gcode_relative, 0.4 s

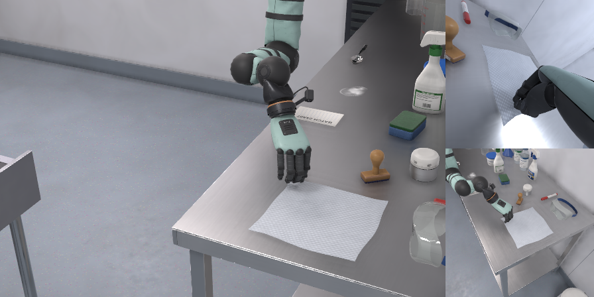R 419 191 32, 4 3 -100, 72 69 5, 0, tips 15 45 123, 21 54 126, 5 53 125, -11 54 121, -30 56 109. Base. Camera 1666 658 861, -77 -40 -50, -45 89 -2

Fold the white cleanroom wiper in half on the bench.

G91 G1 X-4.9 Y-4.4 Z-0.8 A0.0 B0.0 C0.0 S17.3
M100 (thumb) 0.1 -7.2 -0.1
M100 (index) 1.2 7.8 -0.6
M100 (middle) 0.0 7.0 0.6
M100 (ring) -0.4 7.2 0.2
M100 (little) -1.8 7.9 0.0
